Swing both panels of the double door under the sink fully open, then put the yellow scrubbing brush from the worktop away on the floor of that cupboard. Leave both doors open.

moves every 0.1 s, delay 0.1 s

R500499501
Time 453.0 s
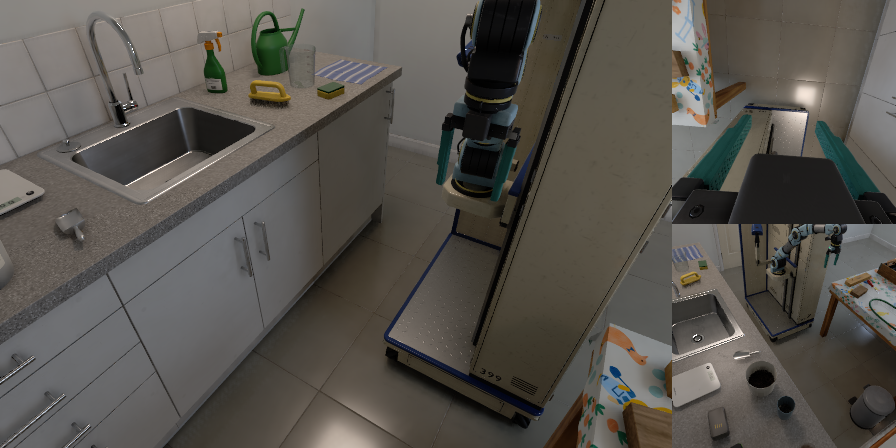C539 R556597390500600500416500554080e586569467

R495505506500502501500
R488513515499505502500e500486524
R483521523499507503500e502482534
R480527528499509504500
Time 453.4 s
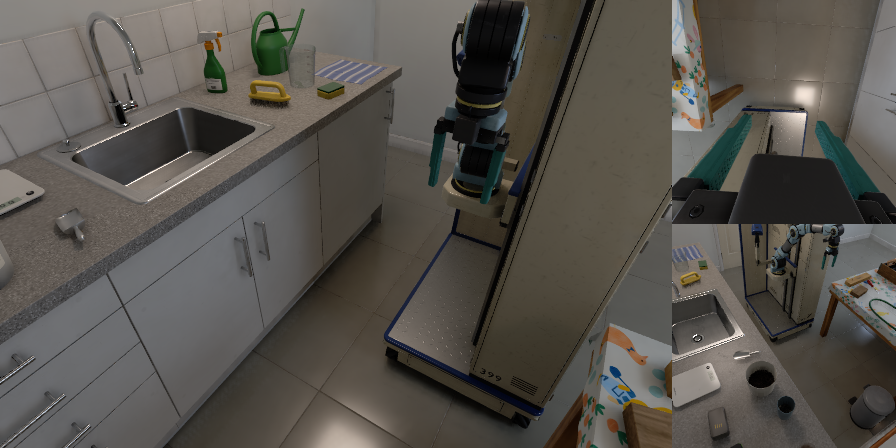C539 R552601395498600499418499558080e586566472

R476531530499510504500
R473532532499511504496
R471533533499511505500
R472532533498512505500
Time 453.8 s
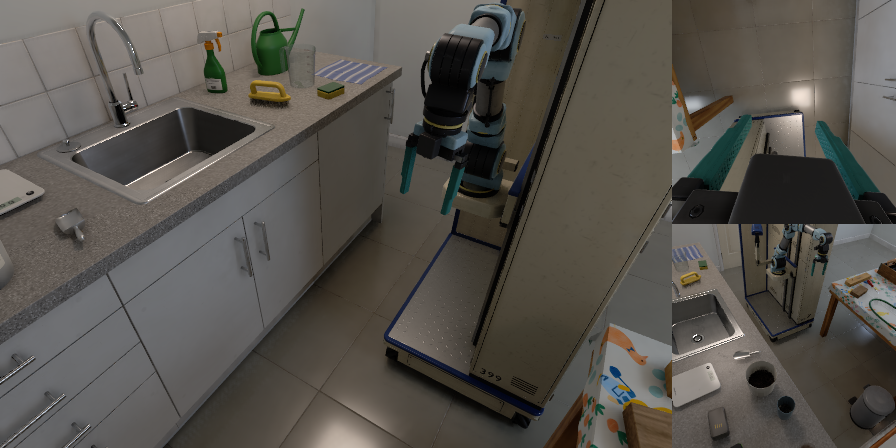C539 R541615408492600499429495570076e589559486

R472532533498512505500
R473533533499512505500
R473534534499512506500
R472534534499512506497
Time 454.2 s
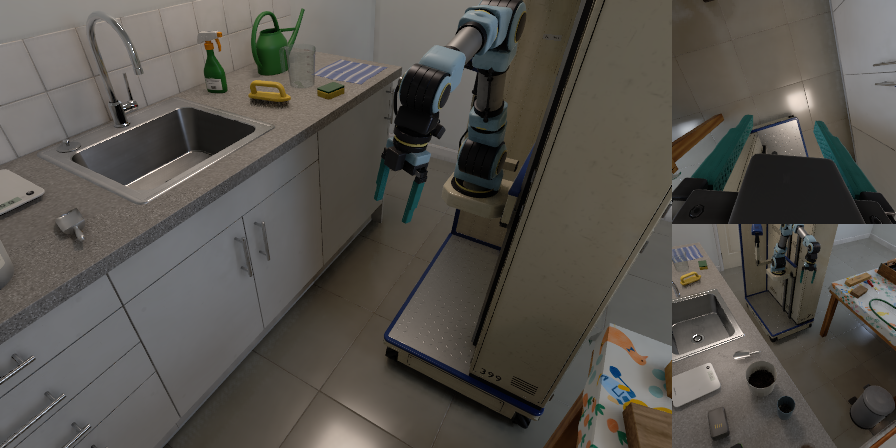C539 R529630422484599499443492582076e591556494

R471533534499512505500
R471533533499513505500
R471532533499513506500
R472532533499512506500
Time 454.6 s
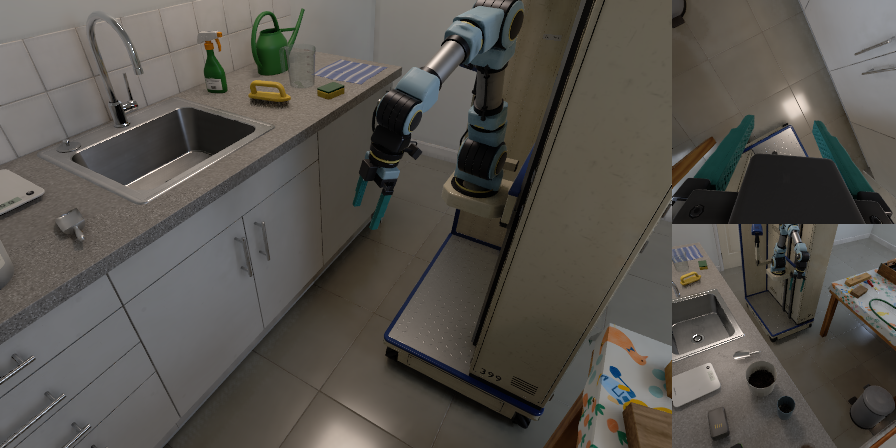C539 R515646436476597501461490591073e590556498

R472531533498512505500
R471531532498513505497
R471533533499513506507
R474534533499512506500
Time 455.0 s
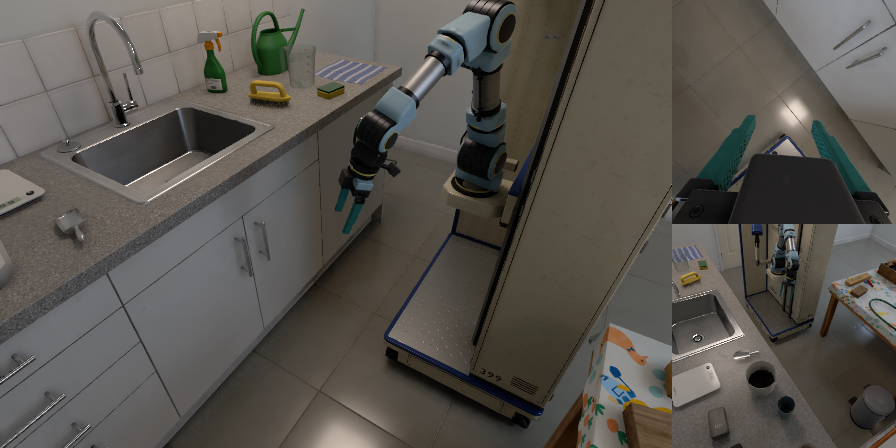C539 R502660450469595504480490597070e586557497

R475533534499512505500
R474532534499512505500
R473532534499512506500
R473532534499513506497
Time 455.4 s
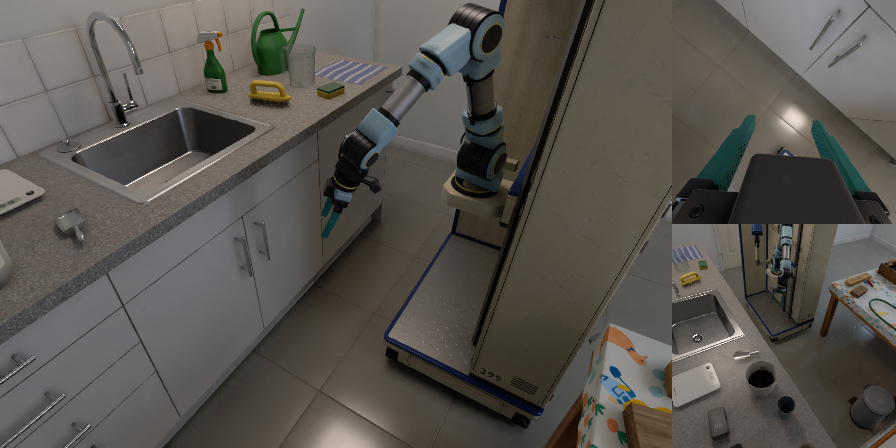C539 R491675465463593508499490600070e579560493

R473532533499513505507
R473532533499512505500
R473532533498511506500
R473531534498511506500
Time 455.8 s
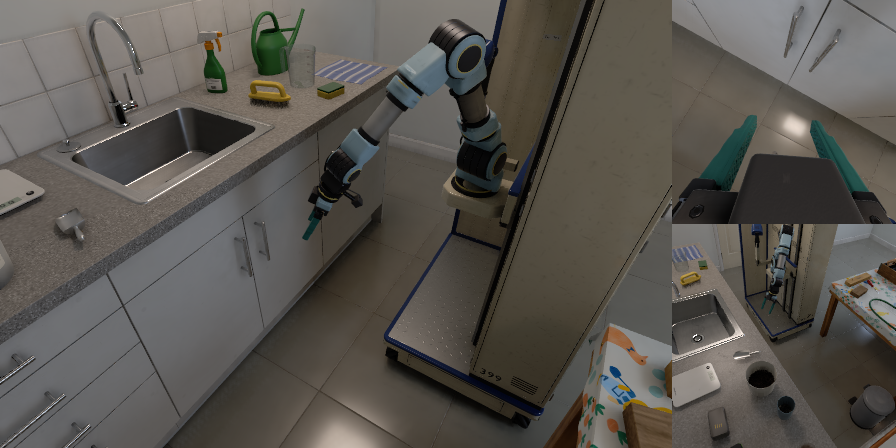C539 R478690480458590514518493598067e568567485

R473531534499512505500
R473531533499512505500
R476530531499510505503
R478527528499509504497
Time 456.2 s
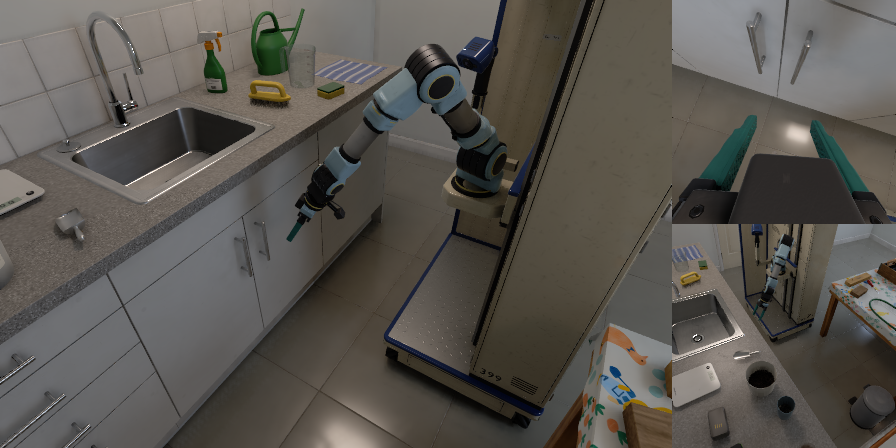C539 R466704494455587520536497593067e555578478

R481522523499507503500
R485517519500506503500
R492511513500504502500
R497504505
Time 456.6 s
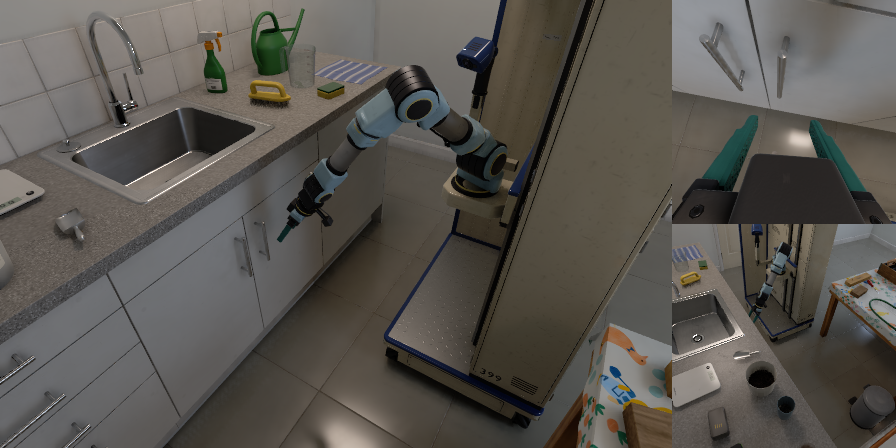C539 R459713503453585524545500589064e544588476

hold
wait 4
R501498500
hold
hold
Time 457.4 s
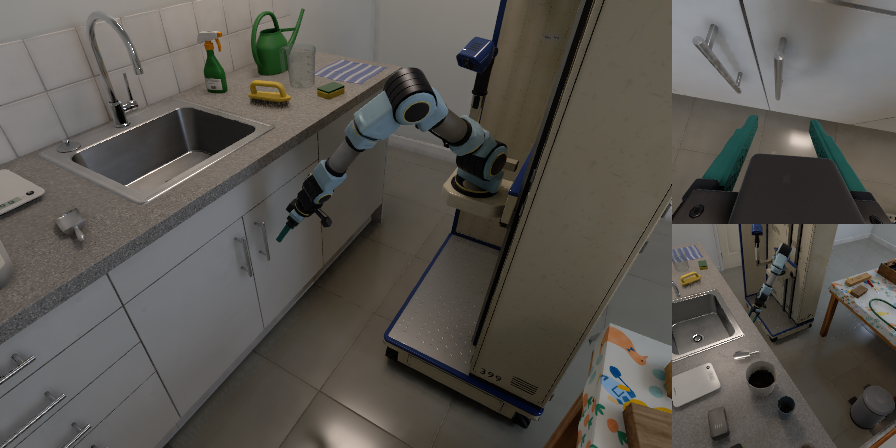C539 R458714504453585524546500589064e543589476

R499500500500500500493
R491506503
R483512507499500499489
R477517510499500498500
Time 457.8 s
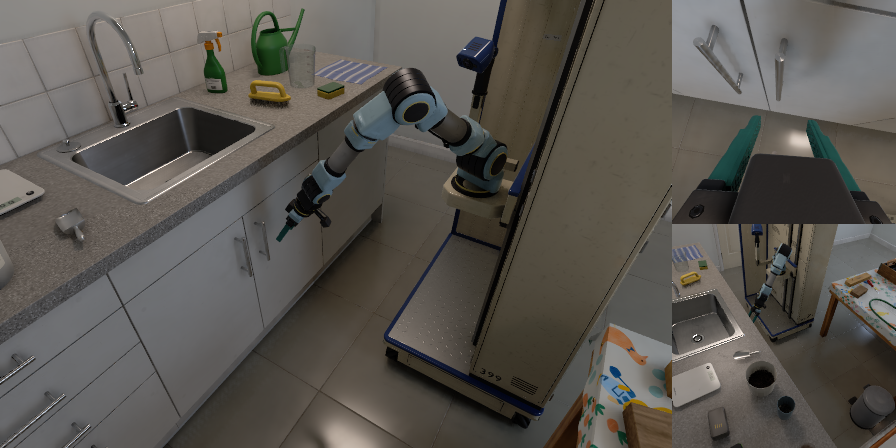C539 R457715504453585524546500589057e542591476

R474520510499500498492
R473520509499500498500
R476518509498500499495
R481514508499500499500
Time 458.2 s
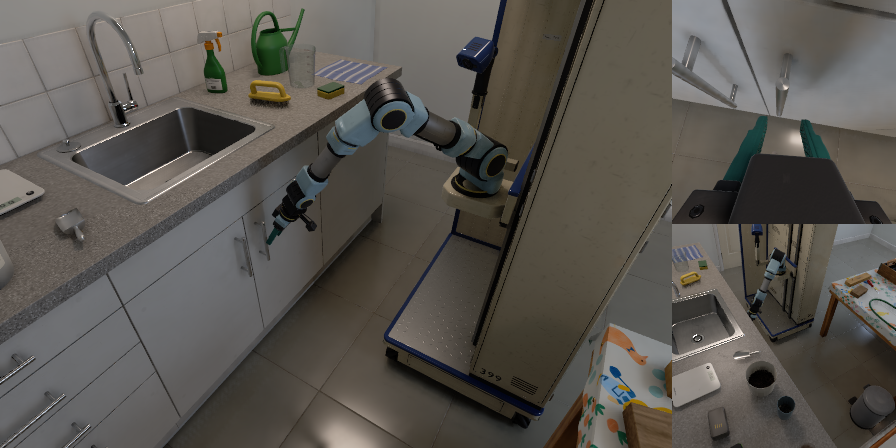C539 R446723508456587523546499589041e531599484

R486510505499500499500
R492505502
hold
hold
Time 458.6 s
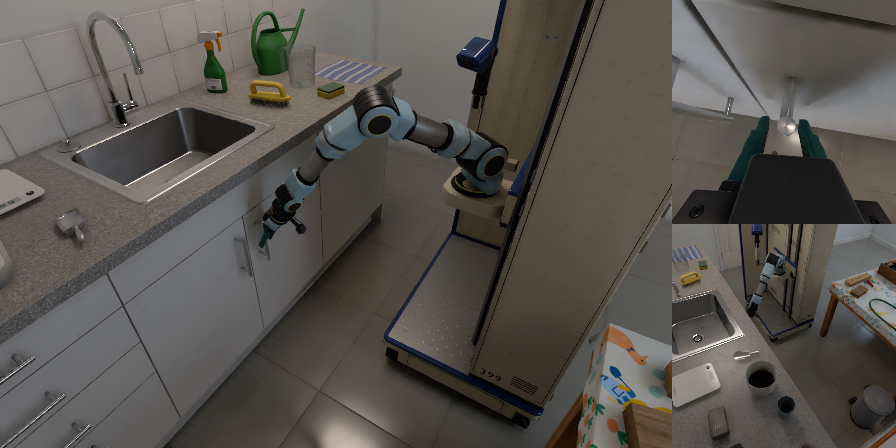C539 R439728511458588522546500589036e525605490

R501499500500500500464
hold
R500499500
hold
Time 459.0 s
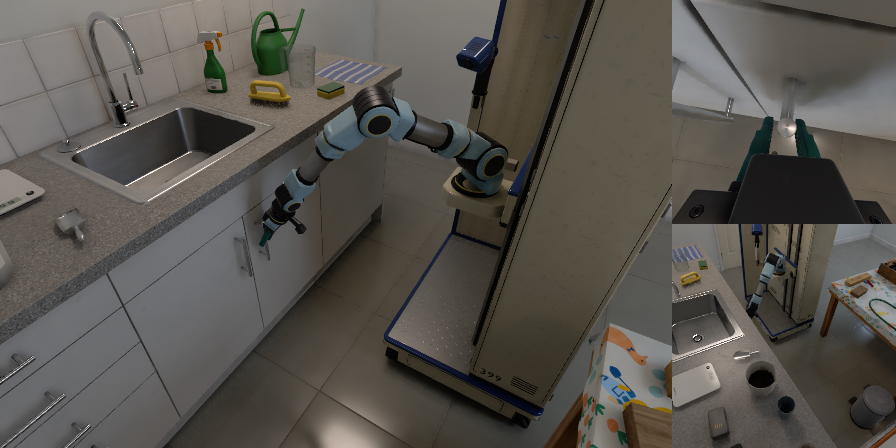C539 R439728511458588522546500589022e525605490

hold
hold
hold
hold
R509499499500502500500
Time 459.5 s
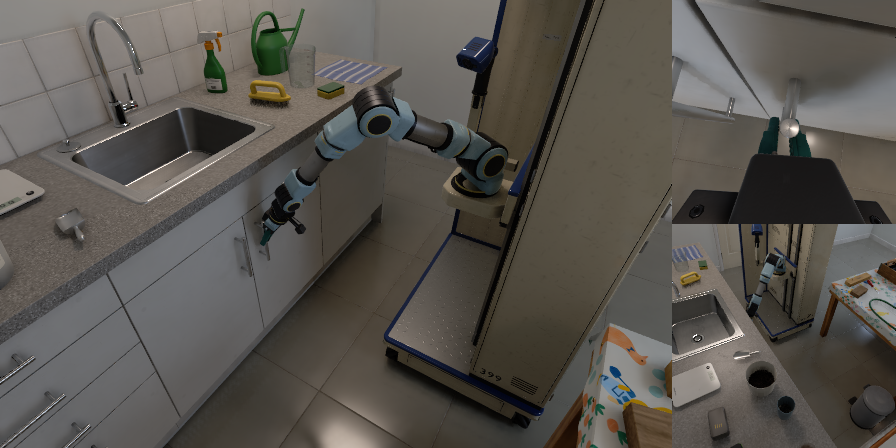C539 R439728510458588522546500589012e525605490

R518499495500505500500
R527499493500508500500
R534499492500510500500
R542499491500511500500
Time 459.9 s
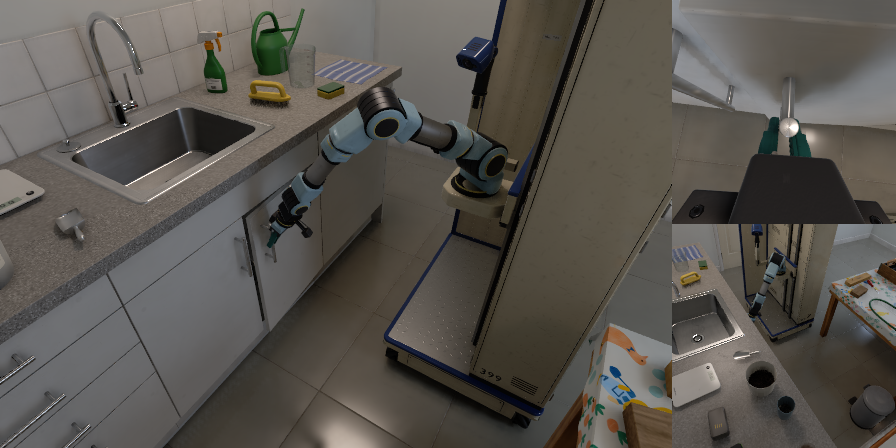C539 R447728507459588525551500586012e528603484

R547498492500513499500
R550499494500514499500
R550499497500514499500
R550499501500514500500
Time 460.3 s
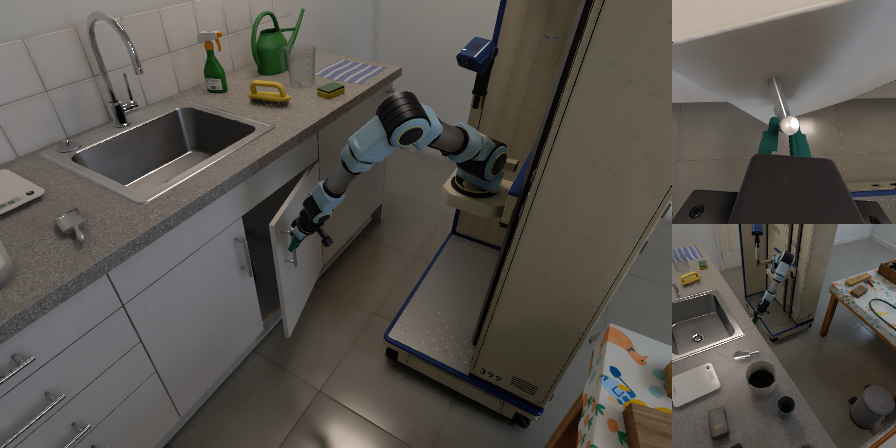C539 R466728502463588531565500576012e539600468

R548499504500514500500
R543499506500513499500
R537499508500512499500
R529499509500510500500
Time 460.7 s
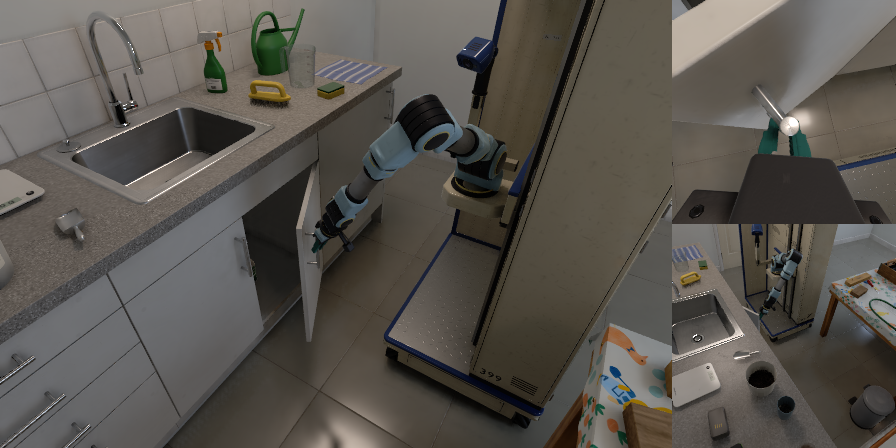C539 R485728501468588536576500566012e550598458

R521499509500508500500
R512499509
hold
hold
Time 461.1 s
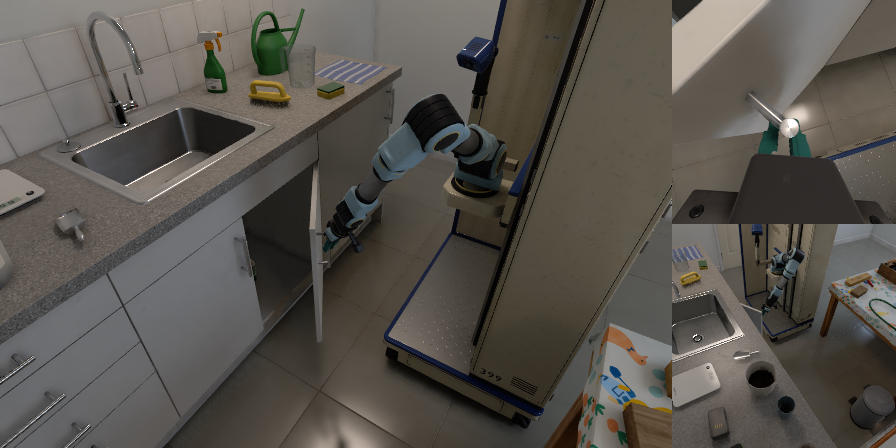C539 R493728501471588538580500560012e555597455

hold
R500499507500502500518
hold
hold
hold
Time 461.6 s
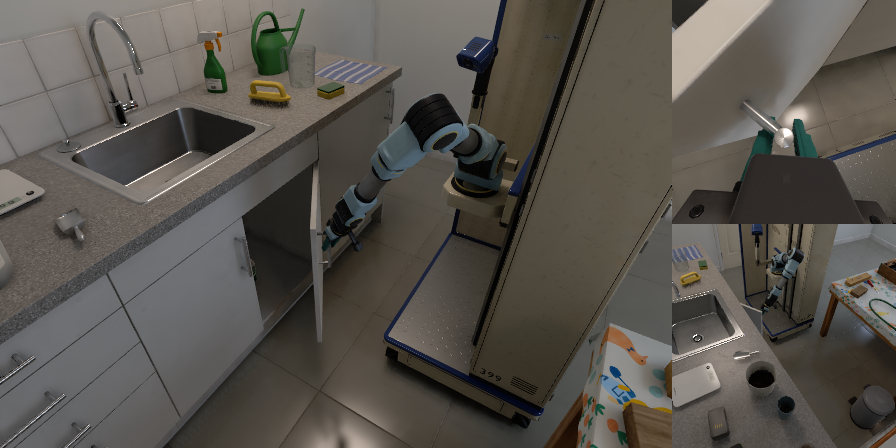C539 R493728503472588539581500558026e554597456

R503495496
R509487488
R513477483500501500504e523480499
R514468482498502499500e526471507
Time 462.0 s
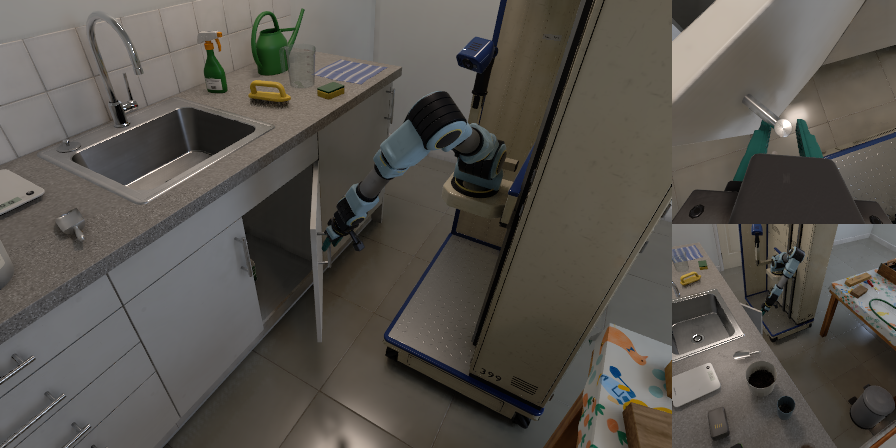C539 R495726501472588538581500558030e557594455

R513462491495505497507e521463524
R510457504492509495500e512456545
R506456515489512494507
R504457519488513494500
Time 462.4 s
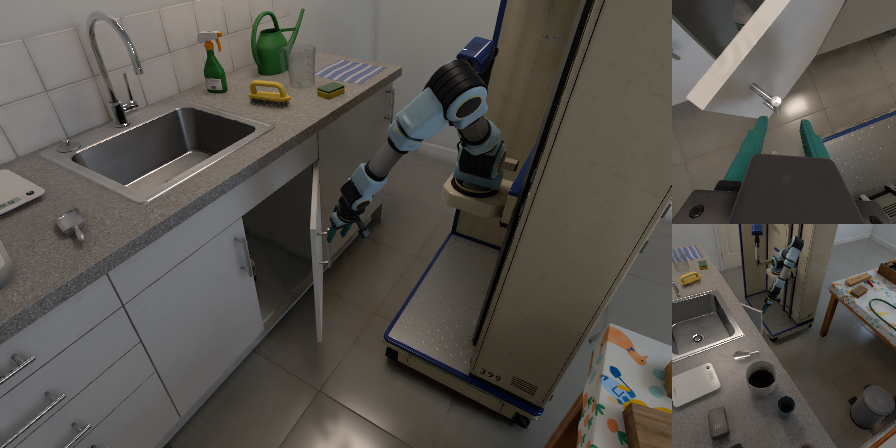C539 R500710497479591534586501552040e566579466

R499463523488513494505
R491471529489513495500
R483481536489514496503
R477490542490515497500
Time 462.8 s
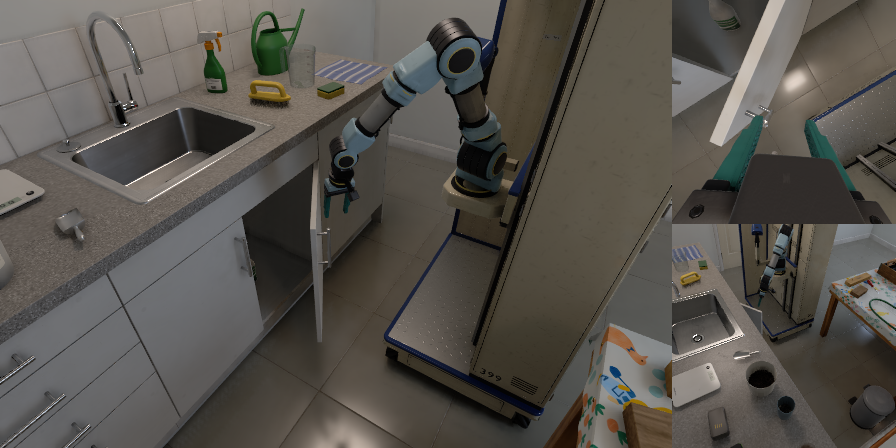C539 R499694508492598520594501534052e566566489

R474495545490515498503
R473496543491514499500
R476502537492512499500
R481514528494509499500
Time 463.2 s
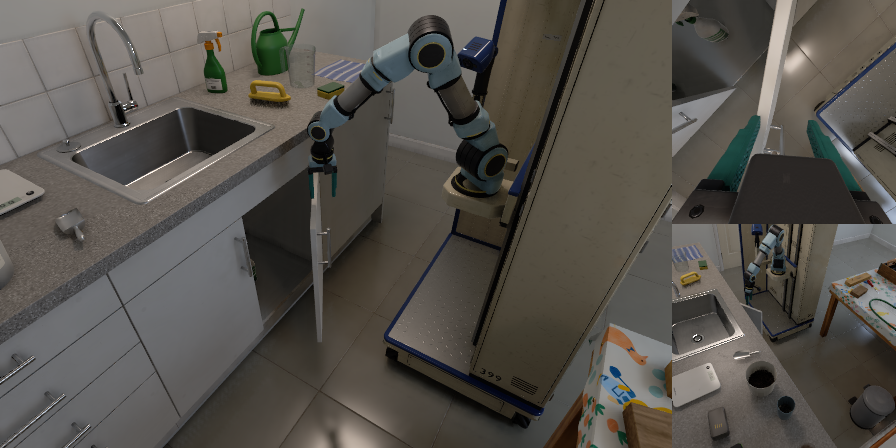C539 R488691526499600506599501512058e555569503

R489526518496506499500
R496535508
R507532502500497501460
R521522501500491501460
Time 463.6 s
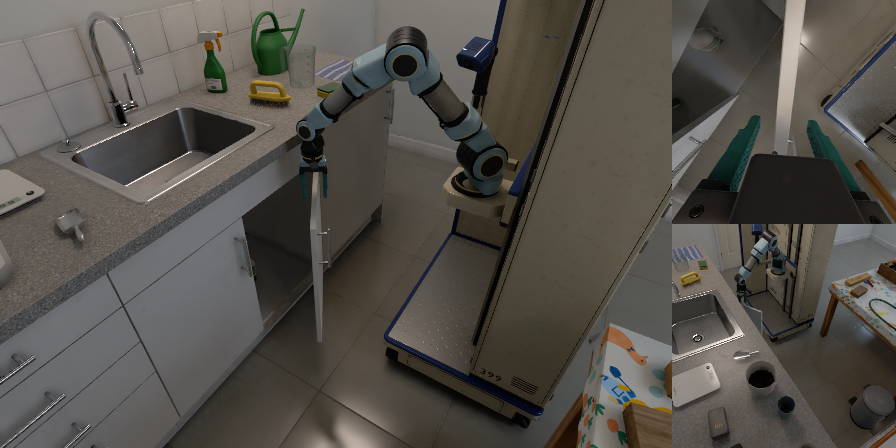C539 R482701534501600500600499502058e543577509

R531511502500486501460
R538505503500483500460
R539501506500482500461
R537498510500482500500
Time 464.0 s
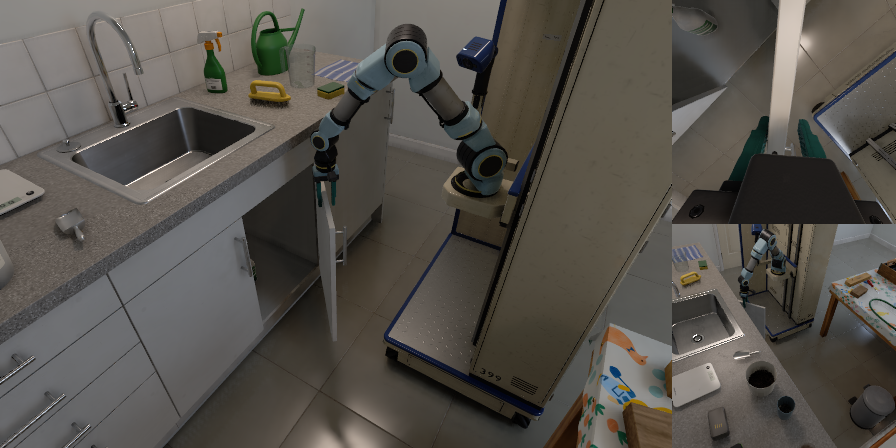C539 R494708535500600500598500521030e546574513

R536498512500482500500
R535498515500482500500
R533498517500483500500
R531498519500484500500
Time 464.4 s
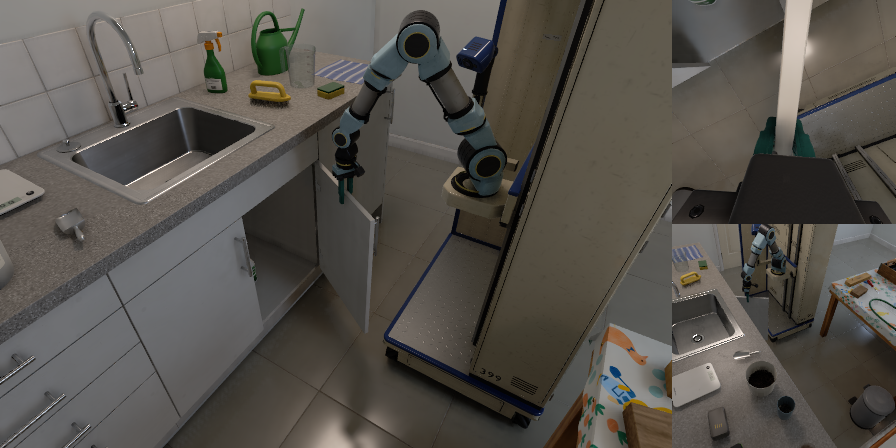C539 R510708541500600500588500548018e553568520

R527499519500485500500
R522499517500487500500
R517499514500490500500
R513499511500493500500
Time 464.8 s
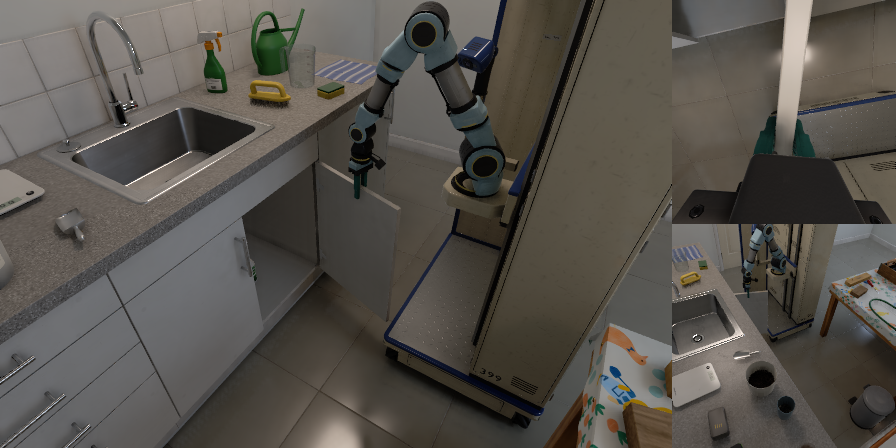C539 R522708549500600500574500568018e559565528

R509499507500495500500
R504499503
hold
hold
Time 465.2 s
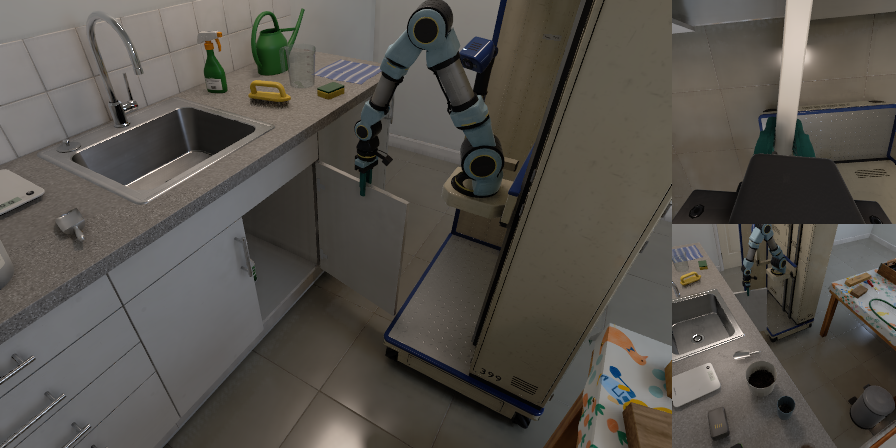C539 R526708552500600500568500574018e561564531

R502499501500500500500
R503499503500499500500
hold
hold
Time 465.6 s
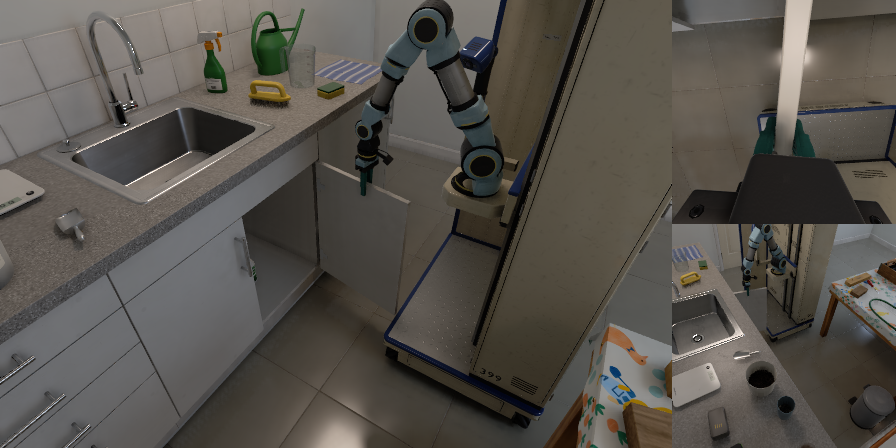C539 R526708553500600500566500575018e562564531

R500499500500500500516
hold
R500499500500501500500
hold
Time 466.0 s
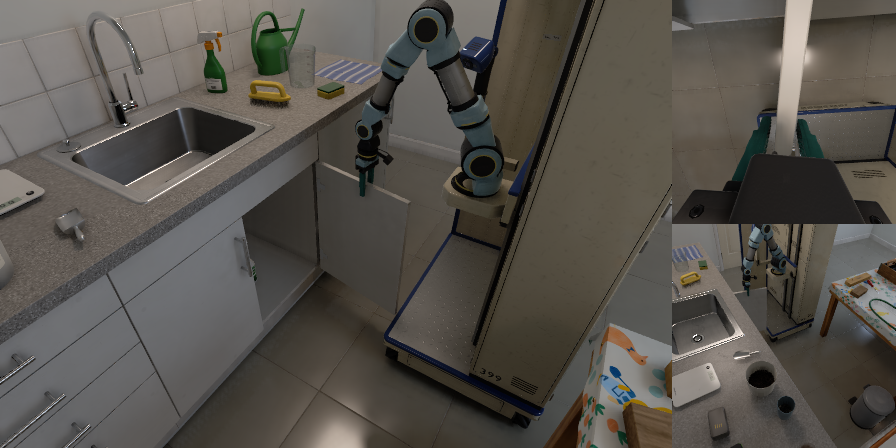C539 R526708553500600500566500575034e562564532

R500497500500500500507
R501484500
R500471500500500500507
R496463498500499501500
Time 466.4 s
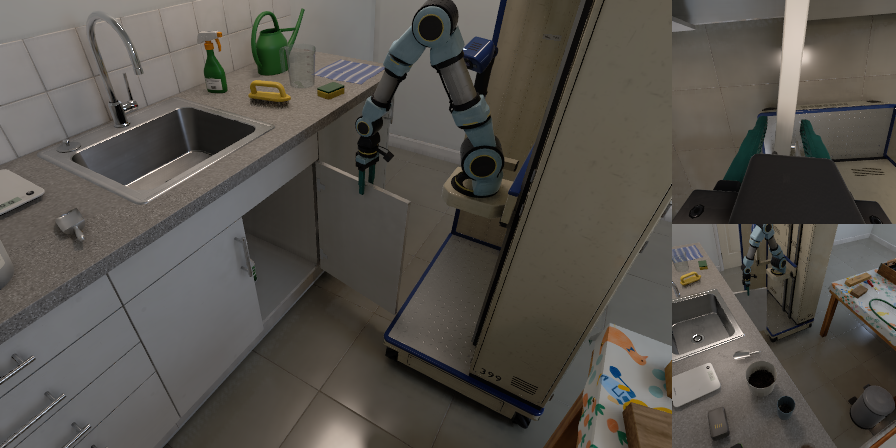C539 R527703553500600500567500575045e564563530

R489462496501496502496
R477474490504492505500
R466490485506488508493
R461501482506486509500
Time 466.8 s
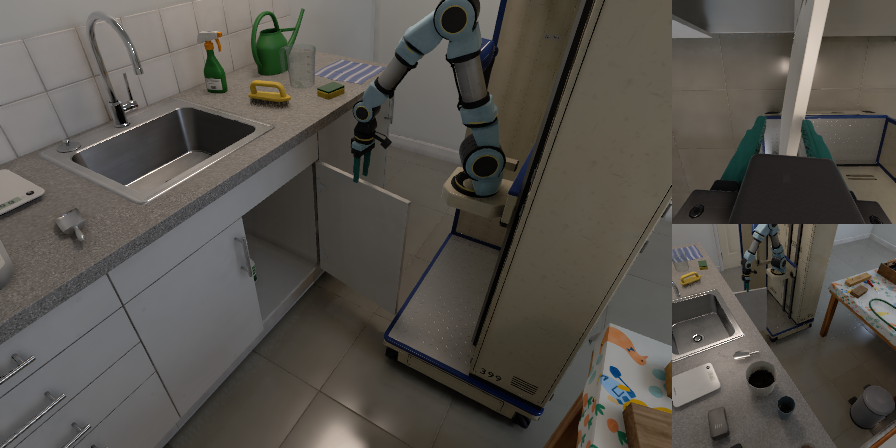C539 R519691550494600504560501580040e576557525

R459505482506486510495
R457509482505487512500
R455514482504487512494
R455519483504487513500
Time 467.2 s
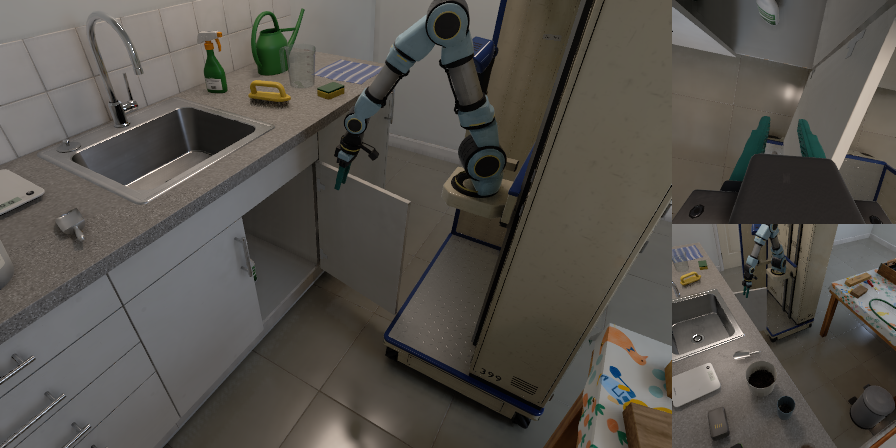C539 R501694541477597509542502591030e569560522

R454523483503487514495
R455526483502487514500
R455527483501488515494
R455527483501488515500
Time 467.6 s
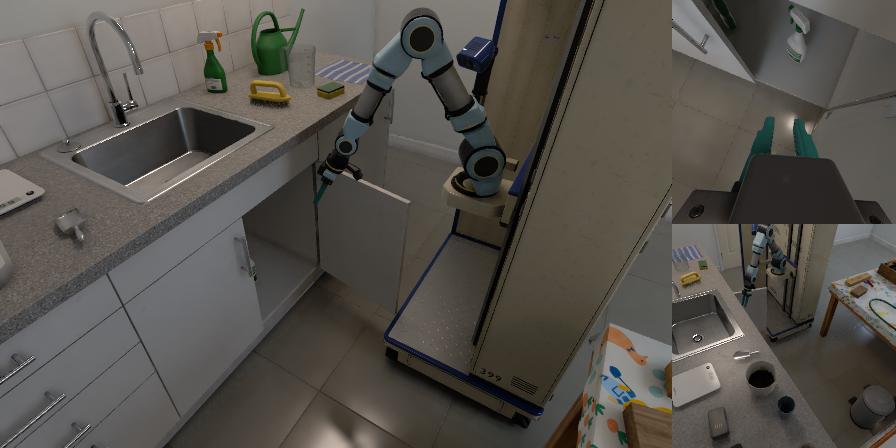C539 R481704533457590506523504597019e555567523

R456528483501488515495
R456527482501488515500
R456525481501488515496
R457525481502487514500
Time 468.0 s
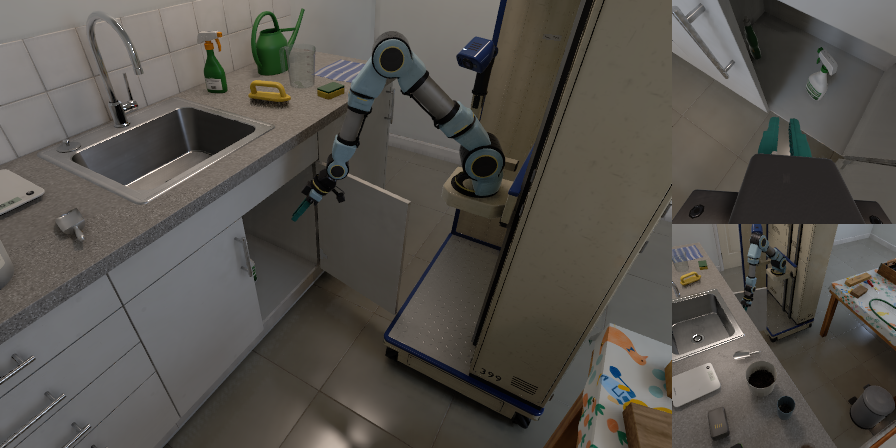C539 R461716525438578498504506600008e538582528

R458526483502488514500
R461524485501489514500
R465521486501490512494
R472516489501492509500
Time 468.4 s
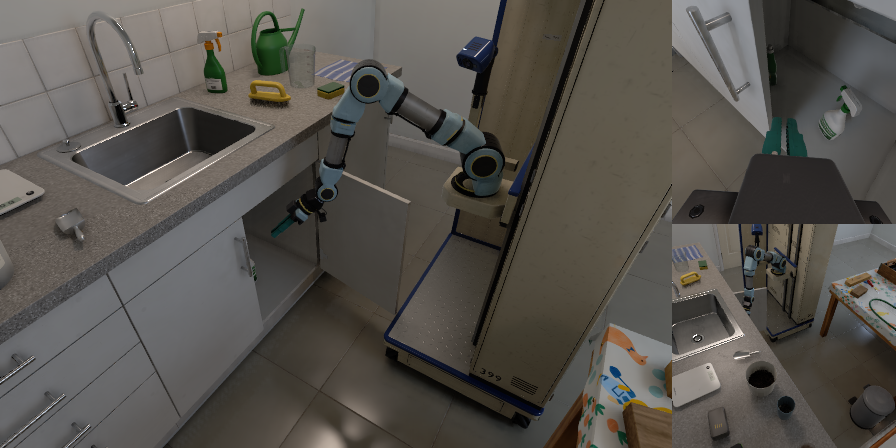C539 R443727517425565487485502599002e524600530

R479512492500495507500
R488506496500497505500
hold
hold
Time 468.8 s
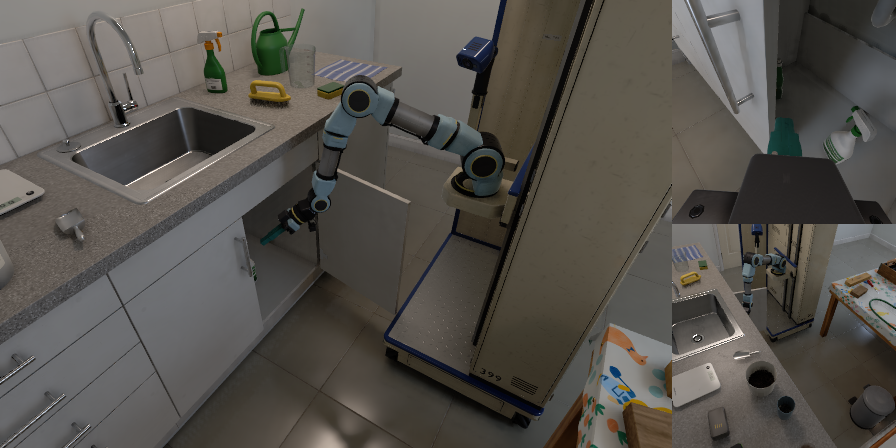C539 R435732513421558482478500597000e518611532

hold
hold
R488504500
R475510498
R468514497
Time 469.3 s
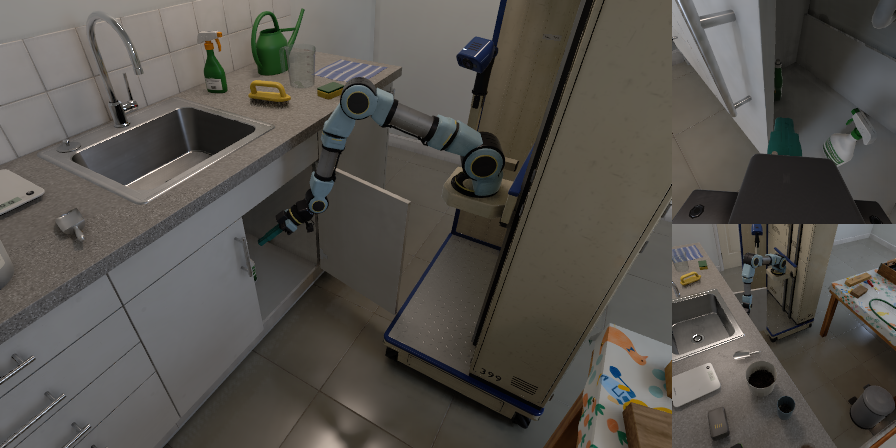C539 R432734513421558482478500597000e517612532

R466514497
R465514498
R466514497
R473511496
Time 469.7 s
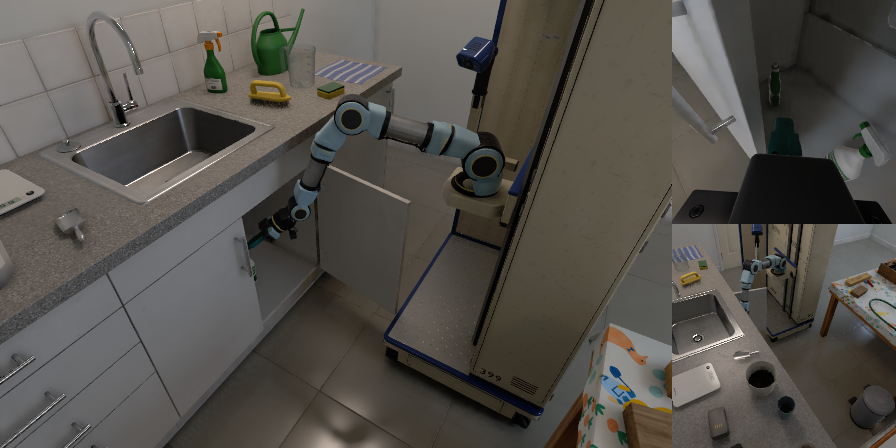C539 R417740512421558482478500597000e513624531

R484508493
R500504489
R514500486
R520499486500499501500
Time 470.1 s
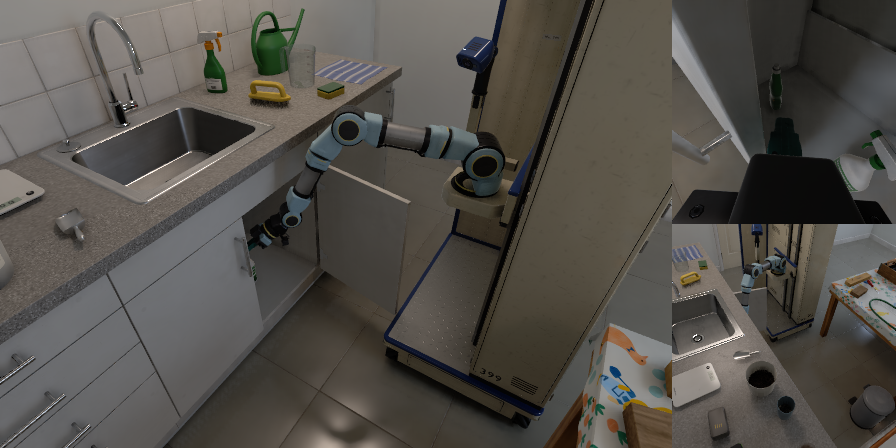C539 R412744508421558482478500597000e511631528

R522499484
R524501480500498501500
R527502475500497501500
R531502469500497501500
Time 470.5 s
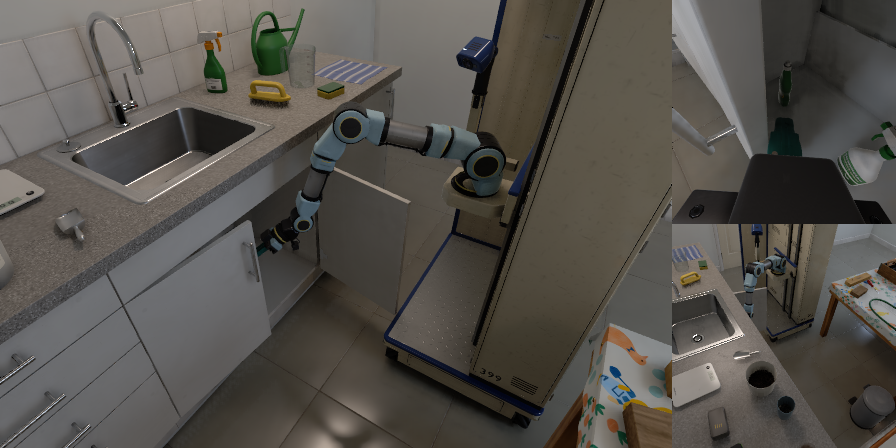C539 R422744501420557480475500597000e511627524

R535502465500497501500
R537503462500497502500
R537502461499497502500
R535502459499497502500
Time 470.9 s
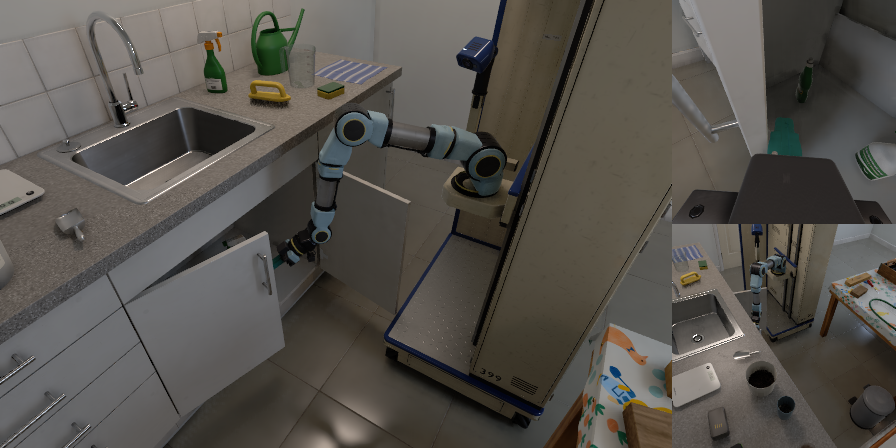C539 R438745486420555476471500596000e512624514

R531501457500497502500
R528502454500496501500
R525502452499496501500
R523502452499496502500
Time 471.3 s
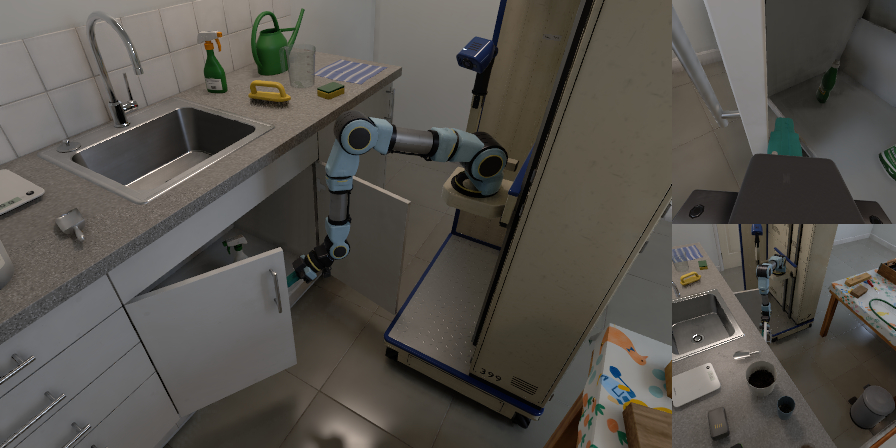C539 R451746467421553471466500594000e514624502

R522501452499497502500
R520501451499497502500
R519502449500496502500
R515503449500496502500
